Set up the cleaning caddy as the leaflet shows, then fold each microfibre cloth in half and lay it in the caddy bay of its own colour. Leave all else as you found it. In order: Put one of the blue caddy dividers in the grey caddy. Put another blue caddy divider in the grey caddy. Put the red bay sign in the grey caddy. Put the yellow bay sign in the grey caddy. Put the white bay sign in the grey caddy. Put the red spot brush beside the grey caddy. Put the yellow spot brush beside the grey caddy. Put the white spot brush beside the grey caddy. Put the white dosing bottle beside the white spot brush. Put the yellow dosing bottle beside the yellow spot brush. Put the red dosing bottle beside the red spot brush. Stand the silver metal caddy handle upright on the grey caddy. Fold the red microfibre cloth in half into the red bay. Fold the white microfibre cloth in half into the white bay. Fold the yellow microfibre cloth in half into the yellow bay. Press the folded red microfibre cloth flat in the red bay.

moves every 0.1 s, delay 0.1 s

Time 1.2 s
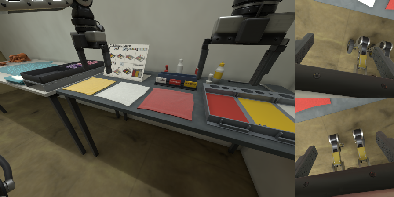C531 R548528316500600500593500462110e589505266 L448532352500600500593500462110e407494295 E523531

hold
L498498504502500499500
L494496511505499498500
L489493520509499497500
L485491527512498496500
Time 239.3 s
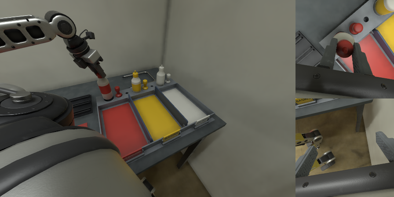C542 R587554268475584549589500546110e615537176 L442566361515594531590500457028e389521288 E542542

L500503499
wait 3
L500500500
L500501500
L500502500
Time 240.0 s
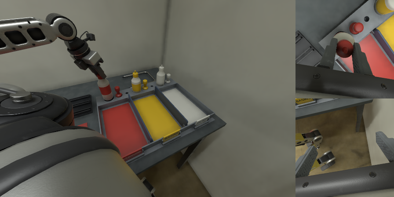C542 R587554268475584549589500546110e615537176 L442567361515594531590500457028e389521287 E542542

L500502500
L500503500
L500503500
L500504500
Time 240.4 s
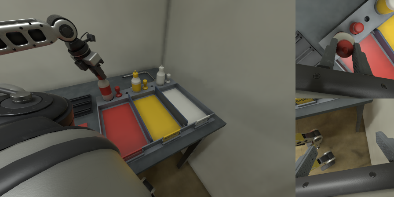C542 R587554268475584549589500546110e615537176 L442568361515594531590500457028e389521287 E542542

L500504500
L500505500
L500505500
L500505500
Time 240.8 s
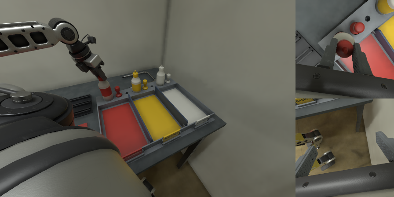C542 R587554268475584549589500546110e615537176 L442570361515594531590500457028e389521287 E542542

L500505500
L500506500
L500506501
L500505501
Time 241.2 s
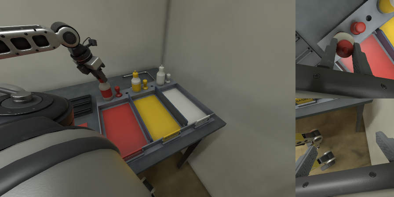C542 R587554268475584549589500546110e615537176 L442572361515594531590500457028e389521287 E542542

L500505500
L500504500
L500503500
L500503500
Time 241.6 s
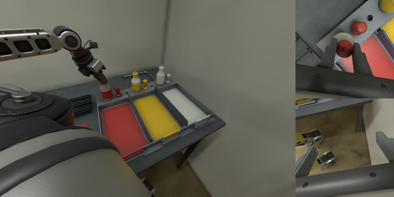C542 R587554268475584549589500546110e615537176 L442575361515594531590500457028e389521288 E542542

L500503499
L499502500
L499503500
L500504500
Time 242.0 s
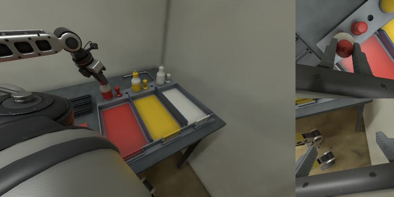C542 R587554268475584549589500546110e615537176 L442575361515594532590500457028e389521287 E542542

L500500500
hold
hold
hold
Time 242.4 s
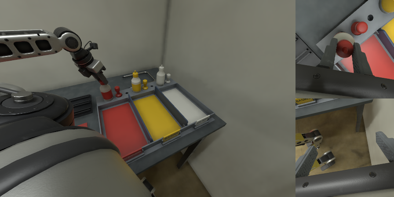C542 R587554268475584549589500546110e615537176 L442575361515594531590500457028e389521287 E542542

hold
hold
L500500500500500500515
L500500500500500500513
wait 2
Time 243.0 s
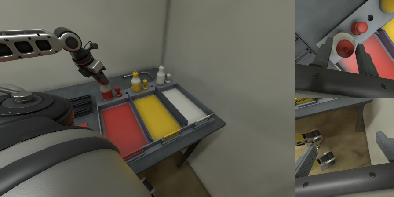C542 R587554268475584549589500546110e615537176 L442575361515594531590500457041e389521287 E542542

L500500500500500500516
L500499500
hold
L500499500
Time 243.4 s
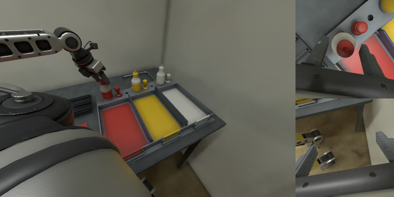C542 R587554268475584549589500546110e615537176 L442575361515594531590500457057e389521287 E542542

hold
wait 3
R500497500 L500498500
R500491500e500491500 L500491500e500491501
R500483500e500482499 L500483500e500481501
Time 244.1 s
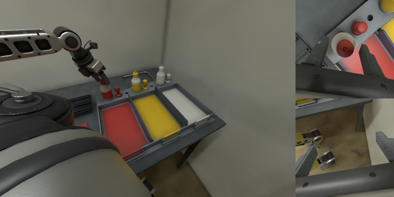C542 R587554268475584549589500546110e615537176 L442575361515594531590500457057e389521287 E542542

R500479500e500477499 L500479500e500476501
R500481500e500479499 L500481500e501479501
R500486500e500486500 L500486500e501486501
Re500494500
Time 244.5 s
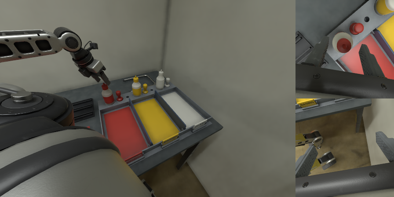C542 R587554268475584549589500546110e615536176 L442575361515594531590500457057e389520288 E542542

hold
hold
hold
L501492492500500500507
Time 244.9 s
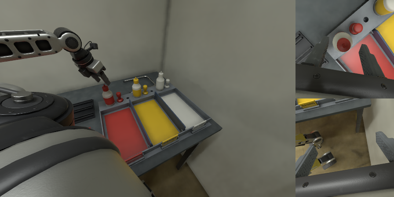C542 R587554268475584549589500546110e615537176 L442575361515594531590500457057e389521287 E542542

L503486485500501500512
L511486482501507500500
L520490483501513499504
L526494485501516498500
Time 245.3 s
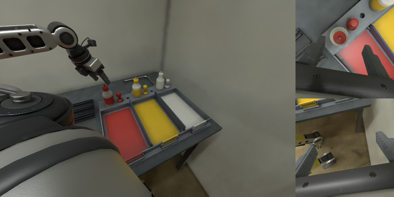C542 R587554268475584549589500546110e615537176 L444571356516594531588500453069e388520284 E542542

L529496485502517497503
L530497484502518497500
L530496484502518497504
L529495485502518498500
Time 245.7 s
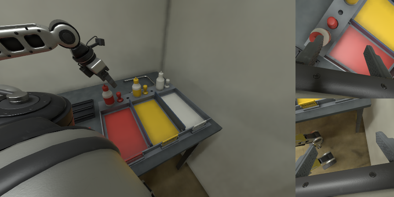C542 R587554268475584549589500546110e615537176 L456569349527592528574499433076e388522285 E542542

L529494485502518498504e502509513
L528495485502518497500e503510514
L528496485502518497504
L531496483502518497500
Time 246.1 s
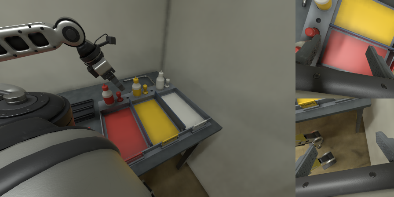C542 R587554268475584549589500546110e615537176 L468566343537590523553500415084e389525290 E542542

L533496481502518498500
L535496480500518498500
L536497480499518497505
L536498478499518497500
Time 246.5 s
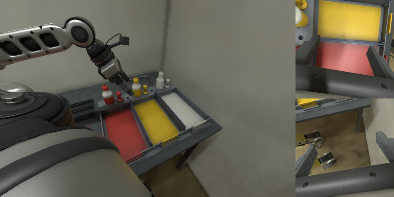C542 R587554268475584549589500546110e615537176 L482564335545588514529500404088e392528301 E542542

L536498476499518498500
L536497476499518498500
L536497477499518497505
L536496476500518497500
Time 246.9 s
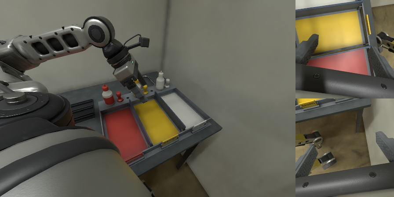C542 R587554268475584549589500546110e615537176 L498563325549587500502498400093e401532316 E542542

L536496475500518497503
L537497476499518497500e543512533
L536499476499518498500e546510529
L536500475499518498500
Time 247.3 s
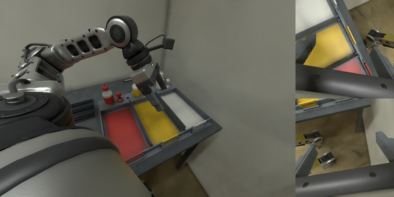C542 R587554268475584549589500546110e615537176 L514562315551585485475498403101e418538332 E542542

L535500474499517497505
L536499475499517497500
L537498477500518497503
L538498478500518498500
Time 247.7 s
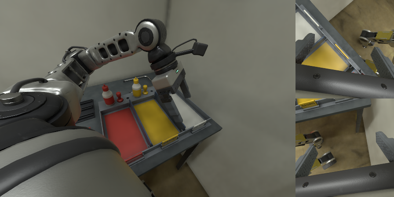C542 R587554268475584549589500546110e615537176 L527562305548583473453498412106e440543341 E542542

L536498479499517498500
L527499484499513498500e536501501
L516499490500508498500
L507499496
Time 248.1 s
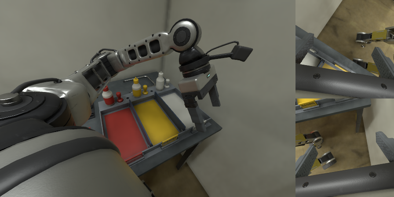C542 R587554268475584549589500546110e614537176 L544562296541582459431499428109e460545344 E542542

L502500499500501499500
L500500500
hold
hold
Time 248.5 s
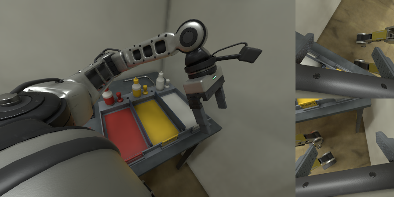C542 R587554268475584549589500546110e615537176 L546562295541581458428500430109e463545344 E542542

B500500502
B500500506
B500500511
B500500516
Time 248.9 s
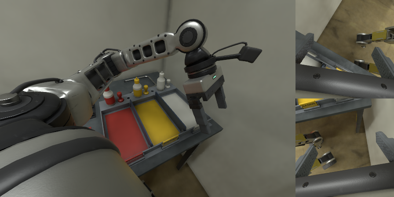C542 R587554268475584549589500546110e614537176 L546562295541581458428500430109e463545344 E542542

B500500520
B500500524
B500500528
B500500533
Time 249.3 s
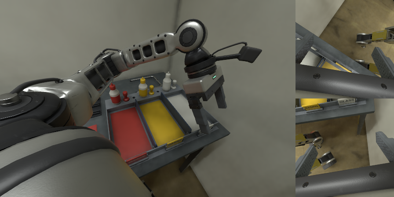C542 R587554268475584549589500546110e614537175 L546562295541581458428500430109e463545344 E542542

R499500501 L499500501 B500500537
L499500500 B500500499
hold
hold
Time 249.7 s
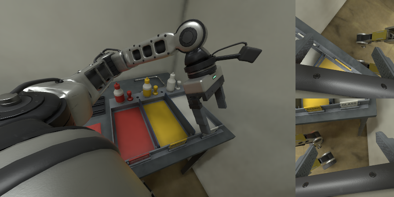C542 R587554268475584549589500546110e614537176 L546562295541581458428500430109e462545344 E542542

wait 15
B500500498
R500500498500501500500 L501500499500501500500 B500500491
R502500495500502500500 L504500498500502500500 B500500485
L505501498 B500500504
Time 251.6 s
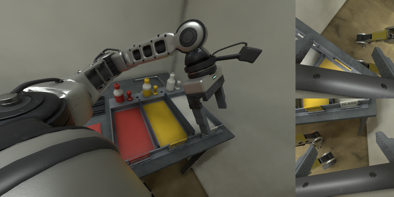C542 R587554267475584549589500545110e615537176 L546561294541581458428500431109e463545344 E542542

R501501502500499500500 L500501501500500500500
R496500506 L495500504500498500500
R499500500500500500500 L499500500500500500500 B500500500 E514501
hold
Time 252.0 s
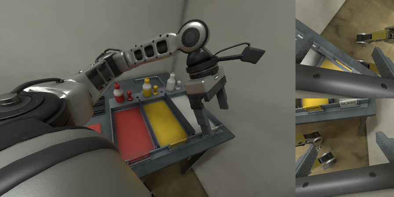C542 R588554267475584549589500545110e614537175 L547562294540581458427500431109e464546344 E542542

hold
hold
hold
hold
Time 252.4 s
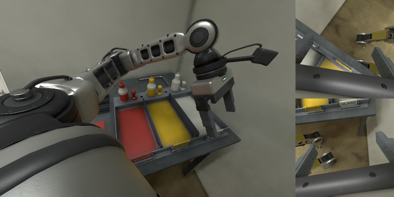C542 R589554262478583550591500541110e611537169 L550562292538581456424500435109e469545345 E545542

B495500497
B483500490
B471500483
B468500481
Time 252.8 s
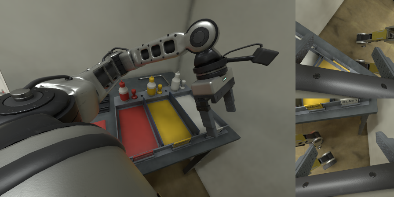C542 R589554262478584550591500540110e612537171 L550562292538581456424500435109e469545346 E545542

B477500486
hold
R502501503
hold
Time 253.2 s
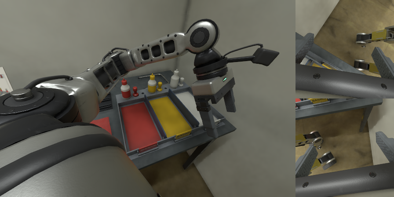C542 R589554262478583551592500540110e611537169 L550562292538581456424500435109e470545345 E545542

hold
hold
hold
hold
R500504500e500504500 L500504500e500504500
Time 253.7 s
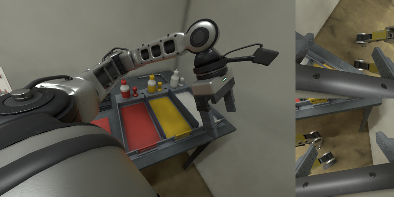C542 R589554262478583550592500540110e611537169 L550562292538581456424500435109e469545345 E545542

R500512500e500512500 L500512500e500512500
R500521500e500519499 L500521500e500520500
R500525500e500523499 L500525500e499524500
R500524500e500523499 L500524500e499523500
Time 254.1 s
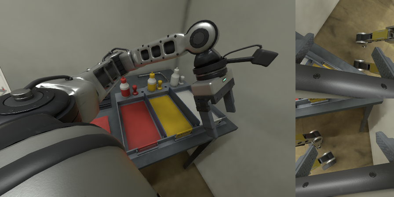C542 R589555262478584550592500540110e611537169 L550562292538581456424500435109e469546345 E545542

R500520500e500521500 L500520500e500520500
R500513500e501516501 L500513500e501515500
Re501508502
hold
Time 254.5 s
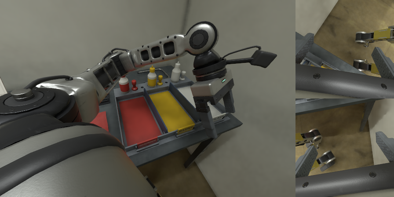C542 R589555262478583550592500540110e611538169 L550562292538581456424500435109e469546345 E545542

hold
hold
L500501500
hold
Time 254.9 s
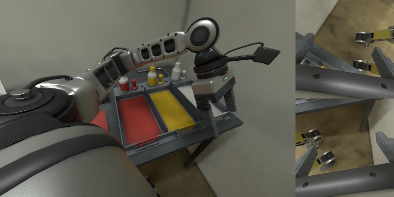C542 R589554262478583550592500540110e611537169 L550561292538581456424500435109e470545345 E545542

B500500503
B500500508
B500500513
B500500517
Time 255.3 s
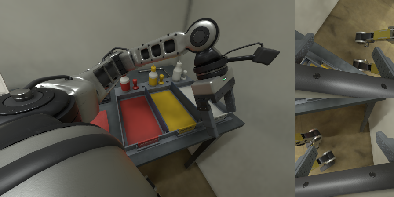C542 R589554262478583550592500540110e611537169 L550561292538581456424500435109e470545346 E545542

B500500521
B500500526
B500500530
B500500534
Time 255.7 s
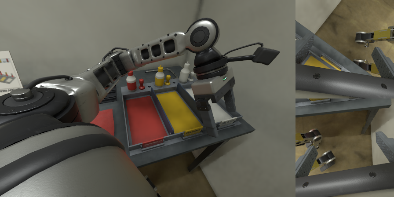C542 R589554262478583550592500540110e611537169 L550561292538581456424500435109e469545345 E545542

B500500538
R500500501 B500500543
L499500501 B500500547
B500500550
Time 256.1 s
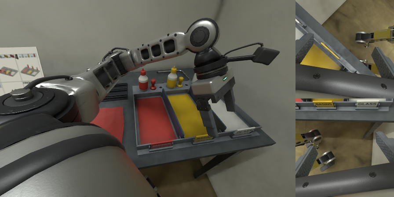C542 R589554262478583550591500540110e610537167 L550561292538581456424500435109e472545346 E545542

B500500554
B500500558
B500500561
B500500564
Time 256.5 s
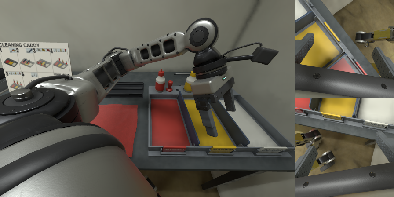C542 R589554262478583550592500540110e610537167 L549561292538581456424500435109e472545346 E545542

B500500567
B500500570
B500500573
B500500575
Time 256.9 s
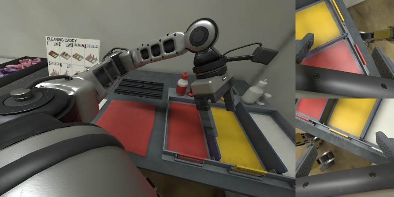C542 R589554262478583550591500540110e611537170 L550561292538581456424500435109e469545345 E545542

B500500577
B500500580
R499500500 B500500582
B500500583
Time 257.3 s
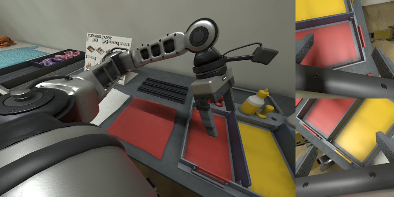C542 R589554262478583550591500540110e610537166 L549561292538581456424500435109e473545346 E545542

B500500584
B500500586
B500500587
B500500588
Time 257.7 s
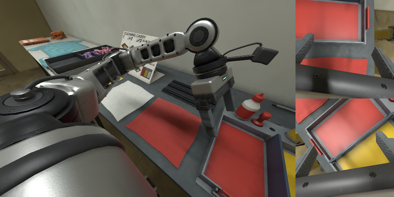C542 R589554262478583550591500540110e609537166 L550561292538581456424500435109e473545346 E545542

B500500588
B500500588
B500500588
B500500588
